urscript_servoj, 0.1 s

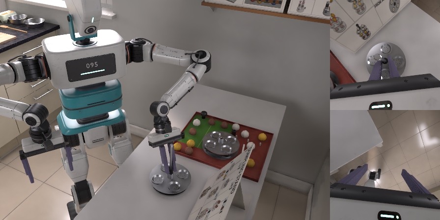R joints 111 55 -115 116 -82 78 -124, 409 -251 938, 0 0 -100, 1 -100 0, 128. L joints 93 45 -113 113 -123 63 81, 509 191 857, 42 0 -91, 1 -100 0, 21. Torso joints 369. Base. Camera 1292 -236 1758, -74 37 -56, 44 90 2
servoj([1.9459, 0.9672, -2.0144, 2.0167, -1.4328, 1.3654, -2.1618]) # right
rq_move(0) # right
servoj([1.6212, 0.7794, -1.9774, 1.9789, -2.1513, 1.1037, 1.4091]) # left
rq_move(213) # left
set_torso([0.369])
set_base([0.000, 0.000, 0.0000])

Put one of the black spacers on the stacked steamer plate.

servoj([1.6198, 0.7824, -1.9788, 1.9805, -2.1543, 1.1021, 1.4093]) # left
rq_move(187) # left
